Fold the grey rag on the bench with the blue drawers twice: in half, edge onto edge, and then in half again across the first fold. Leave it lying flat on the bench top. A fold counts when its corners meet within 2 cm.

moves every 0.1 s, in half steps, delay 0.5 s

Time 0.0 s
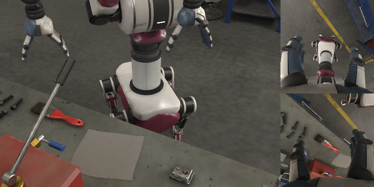C539 R413641480500600500596500529126t500425645i523574647m500574647r477574647e487564501 L542636484500600500404500471126t500576645i523426647m500426647r477426647e609577527

hold
Re497492508
Re489480521
Re484474529
R504500496500496500500t500508500i500492500m500492500r500492500 L502500502
R511504485500492500500t500512500i500488500m500488500r500488500 L504500502
R520508469498484502500i500489500m500489500r500489500e519514491 L510500501
R529510454498474504500t500509499i500490499m500490499r500490499e518508499 L516500505
R537512444498468504500t500507499i500489499m500489499r500489499e503490518 L524500506
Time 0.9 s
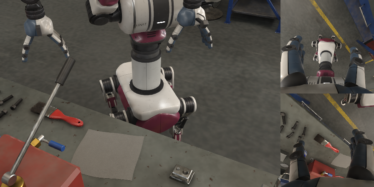C539 R413641480500600500596500529126t500425645i523574647m500574647r477574647e485560505 L542636484500600500404500471126t500576645i523426647m500426647r477426647e609577527

R540514439496464502500t500506500i500489500m500489500r500489500e494482524 L529500508
R542514437496464502500t500506500i500488500m500488500r500488500e499492512 L535500510
R542514435496464502500t500507500i500487500m500487500r500487500e502498502 L539500512
R542514437496462502500t500508500i500488500m500488500r500488500e498500498 L545500515
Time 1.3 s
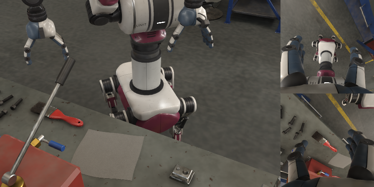C539 R416642476499600499593501538108t500436645i523562647m500562647r477562647e487561505 L543636484500600500404500471126t500576645i523426647m500426647r477426647e610577527

R540516437494462502500t500509500i500488500m500488500r500488500e498502496 L549500517
R542516437494464504500t500510500i500488500m500488500r500488500e501506492 L553502515
R544516437494464504500t500510500i500488500m500488500r500488500 L555500515
R548516439494464502500t500511500i500495500m500495500r500495500 L557498518
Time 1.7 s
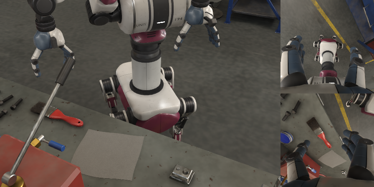C539 R426645461497600497577504563085t500443645i523546647m500546647r477546647e487560507 L551636486500600500404500471126t500576645i523426647m500426647r477426647e617578532

R552522443492464501500t500510500i500495500m500495500r500495500 L557500518
R558526442490464501500t500511500i500497500m500497500r500497500 L557500516
R561526444488464501500t500512500 L557500516
R561524444488464501500t500503500i500498500m500498500r500498500 L557500516
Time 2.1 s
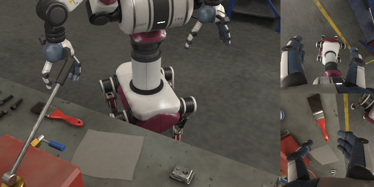C539 R434648449495600494560508580065t500451645i523534647m500534647r477534647e487560506 L561636489500600500404500471126t500576645i523426647m500426647r477426647e624580537

R559526444488464501500t500514496i500492498m500492498r500492498 L553500517
R559528444488464501500t500503499i500499500m500499500r500499500 L549500515
R559526444488464501500t500513497i500495499m500495499r500495499e489508483 L545500513
R561526444488466501500t500500501i500503501m500503501r500503501 L543500513
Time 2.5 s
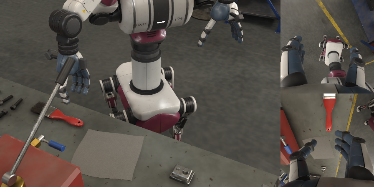C539 R447654434497599486533514593046t500464645i523528647m500528647r477528647e489564503 L575636494500600500404500471126t500576645i523426647m500426647r477426647e634584547

R558526442488466499500 L537500512
R559526444488466499500 L531500510
R555524446488466501500i500502500m500502500r500502500 L525500508
R545520455490472501500 L518500505
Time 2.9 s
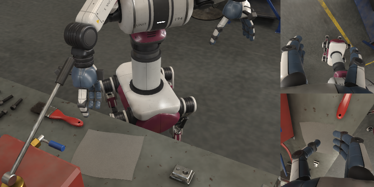C539 R460659422500598478506522597034t500472644i523524646m500524646r477524646e489566499 L586636497500600500404500471126t500576645i523426647m500426647r477426647e640588555

R532516468494480500500 L512500503
R519508481496488500500 L506500502
hold
hold
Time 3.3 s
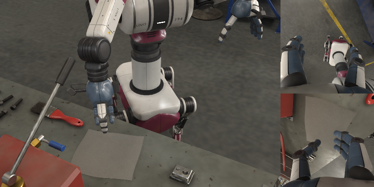C539 R472664411506596472485529595036t500472645i523526647m500526647r477526647e488569495 L592636499500600500404500471126t500576645i523426647m500426647r477426647e643590559

L500500500
hold
R500508500
R500522500
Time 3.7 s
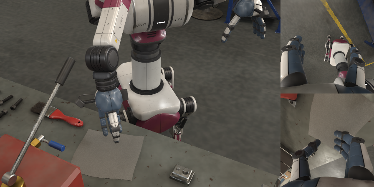C539 R478667405509595469472532591037t500472645i523527646m500527646r477527646e487573491 L595636500500600500404500471126t500576645i523426647m500426647r477426647e644591561

R500538500
R500548500
R500546500
R500540500
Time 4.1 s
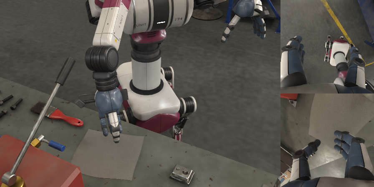C539 R478667405509595469472532591037t500472645i523527646m500527646r477527646e487573491 L595636500500600500404500471126t500576645i523426647m500426647r477426647e644591561

R500532500
R500524500
R500516500
Rr500502501
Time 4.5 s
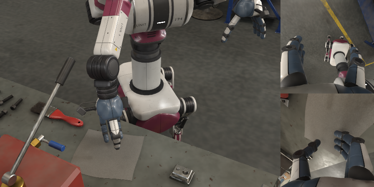C539 R478677405509595469472532591037t500472645i523527646m500527646r477527646e487576487 L595636500500600500404500471126t500576645i523426647m500426647r477426647e644591561

R502510498i500503501m500503501
R502508498i500504502m500504502r500504502
R502506498r500505502
Ri500504502m500505502
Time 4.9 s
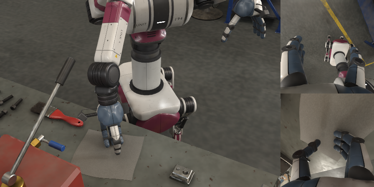C539 R478680405509595469472532591035t500472645i523525646m500525646r477525646e486578486 L595636500500600500404500471126t500576645i523426647m500426647r477426647e644591561

R500506500i500504502m500505502r500505502
R500506500i500505502r500506502
Rm500505501
Rm500505501
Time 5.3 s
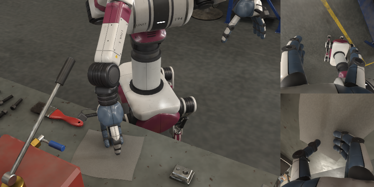C539 R478680405509595469472532591035t500472645i523525646m500525646r477524646e486578486 L595636500500600500404500471126t500576645i523426647m500426647r477426647e644591560

Ri500505501m500505501
Rm500505501r500506501e486494499
Re466488494
Re449484491
Ri500505501m500506501e443484492
Re451490491
Re453492493
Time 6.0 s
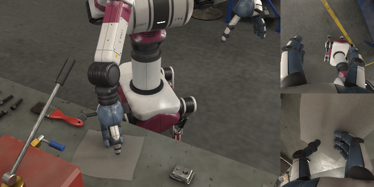C539 R478680405509595469472532591036t500472645i523526647m500526647r477526647e486578486 L595636500500600500404500471126t500576645i523426647m500426647r477426647e644591561

R504508504
R511508509500502498500
R523508517500508500500
R536510528500512500500
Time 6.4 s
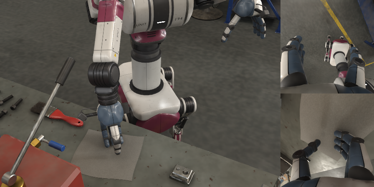C539 R478680405509595469472532591037t500472645i523527647m500527647r477527647e475574484 L595636500500600500404500471126t500576645i523426647m500426647r477426647e644591561

R544510535500516500500i500504500
R547510539500518500500
R549510541500518500500
R549510539500518500500m500504501
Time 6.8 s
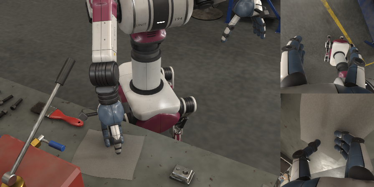C539 R479680406509595469473532591038t500472645i523527647m500528647r477528647e473573484 L594636500500600500404500471126t500576645i523426647m500426647r477426647e644591561

R542510533500516500500
R530510524500512500500
R519510515i500502501
R508510507502502500500
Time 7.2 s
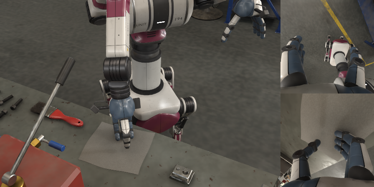C539 R488680413505594468485533593038t500472645i523528646m500528647r477527647e486571492 L595636500500600500404500471126t500576645i523426647m500426647r477426647e644591561

Rm500503501r500504502
Ri500502501
hold
Ri500502501
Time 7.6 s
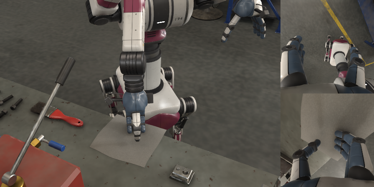C539 R496680419502594467494533594038t500472645i523528646m500527647r477527646e495571497 L595636500500600500404500471126t500576645i523426647m500426647r477426647e644591561

Rt500499500m500504501r500506501
R502502502t500494500i500508501m500509500r500511501e494496500
R502488502m500510500r500512501e490490505
R500472502498502496500i500508500m500510500r500512500e487480513
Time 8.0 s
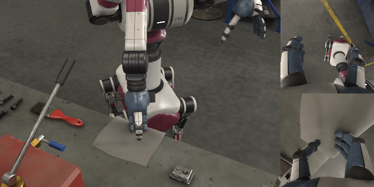C539 R496680420502595468494532594037t500472645i523528647m500527647r477527647e495571497 L595636500500600500404500471126t500576645i523426647m500426647r477426647e644591561

R498458504497506490500i500502500m500502500r500505500e475470518
R497462512495514476500i500498499m500497500r500497499e443458512
R497484520489522459500r500494499e396454497
R497494522487526451500e351462481
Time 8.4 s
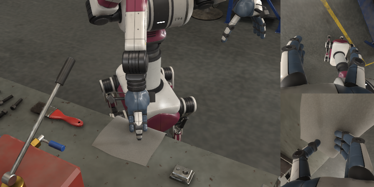C539 R496679420502595468494532595043t500470645i523530647m500531647r477530647e494570498 L595636500500600500404500471126t500576645i523426647m500426647r477426647e644591560

R497498522489526451500m500498500e316484470
R497498522491524454500i500499500e283520460
R497500522491522456500r500499500e267560459
R497500522491522456500e277602464
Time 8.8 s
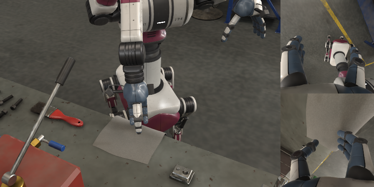C539 R496672422512593464506536593050t500466645i523534647m500535647r477536647e481562500 L595636500500600500404500471126t500576645i523426647m500426647r477426647e644591561

R499498520489524455500e302638472
R502500524487526449500e323668485
R502500524483528459500e375664488 Le500502496
R501506522480528499500e476590469
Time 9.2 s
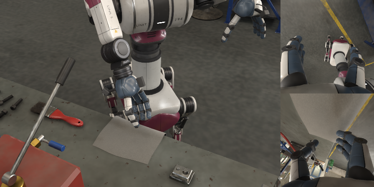C539 R497671427534581452536536586048t500466645i523533647m500532647r477533646e438565492 L595636500500600500404500471126t500576645i523426647m500426647r477426647e644591561

R509512519478526535500e575498445
R519518521479524553500e644448433
R517522519482524559500e679440439
R515522519482524561500e697450454
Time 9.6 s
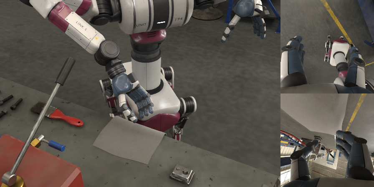C539 R497671432548562438562526574048t500466645i523532647m500532647r477532647e403596488 L594636500500600500404500471126t500576645i523426647m500426647r477426647e645591560

R517524517482524563500e702470469
R519520517482524563500e695498484
R515520519480524561500e682524495
R515522519482522561500e675536511
